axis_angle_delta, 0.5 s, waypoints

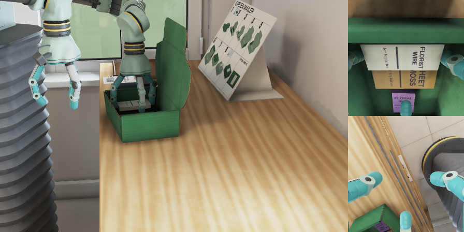R 444 -239 951, 0 0 -100, -87 50 0, 74, tips 0 -45 147, 39 23 146, -39 22 147. L 498 109 826, 6 -8 -99, 45 89 -5, 104, tips 0 58 146, 58 -34 147, -48 -28 146. Base. Camera 1042 -1345 1355, -27 90 -34, 96 28 0

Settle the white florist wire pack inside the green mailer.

right position: 0.0 0.0 0.0; gripper: 7.4; thumb: 0.0 0.0 0.0; index: 0.0 0.0 0.0; middle: -0.1 0.0 0.0
left position: 0.2 0.0 -1.5; rotation: -0.88 -0.47 -0.01 4.1; gripper: 10.3; thumb: 0.0 -0.2 0.0; index: -0.2 0.2 0.0; middle: 0.0 0.0 0.0
base: 0.0 0.0 0.0
